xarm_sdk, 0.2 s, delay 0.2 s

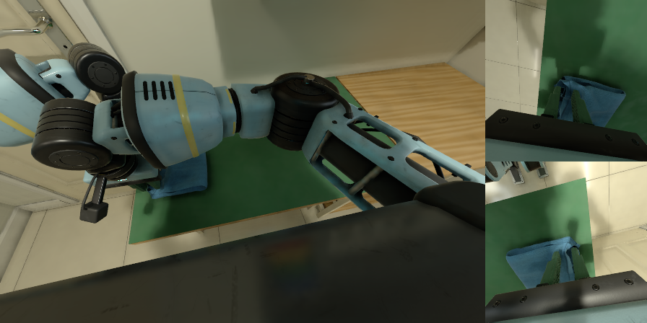R 413 178 62, 11 6 -99, 0 100 6, 22. L 534 182 60, -10 0 -99, 0 -100 0, 22. Base. Camera 212 -14 430, 51 -11 -85, -20 -98 0
right.set_servo_cartesian([412.5, 178.2, 61.6, 176.7, 6.2, 179.6])
right.set_gripper_position(170)
left.set_servo_cartesian([534.5, 182.3, 60.0, 180.0, 6.0, -0.1])
left.set_gripper_position(169)
base.move(0.0, 0.0, 0.0)

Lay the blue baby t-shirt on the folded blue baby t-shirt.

right.set_servo_cartesian([421.8, 152.4, 89.4, 177.1, 4.5, 179.6])
left.set_servo_cartesian([536.6, 189.8, 84.2, 180.3, 4.7, 5.3])
base.move(0.0, 0.2, 0.0)
